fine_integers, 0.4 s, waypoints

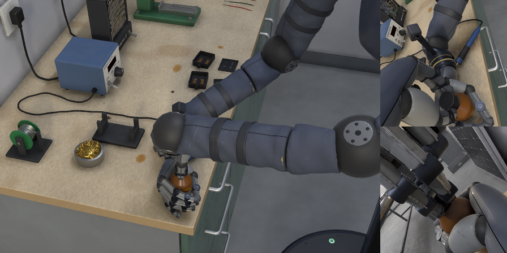R 497 -120 56, -17 98 -14, 98 17 0, 0, tips 16 41 119, 21 50 122, 5 45 121, -12 51 120, -28 80 110. L 502 -170 115, 0 0 -100, 42 91 0, 21, tips 15 -26 125, 25 -63 126, 6 -61 126, -10 -40 66, -21 -39 59. Camera 861 527 941, -36 -65 -67, -87 49 -1
49709,-11963,5627,-11696,-13961,-10197,0,1559,4107,11917,2066,4987,12200,512,4506,12065,-1218,5101,11961,-2782,7954,10969,50208,-17005,11548,6806,30664,-33,2114,1478,-2578,12508,2459,-6261,12620,622,-6123,12649,-980,-4032,6592,-2101,-3932,5933

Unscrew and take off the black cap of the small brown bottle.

49716,-11962,5610,-11742,-13947,-10181,0,2033,7014,10315,1940,3316,11374,510,4309,11952,-1186,4941,11884,-2763,8074,10970,50212,-16997,11496,6653,30686,-7,293,2070,-6963,10252,2066,-4175,11580,471,-4248,11414,-977,-4032,6122,-2005,-3932,5578
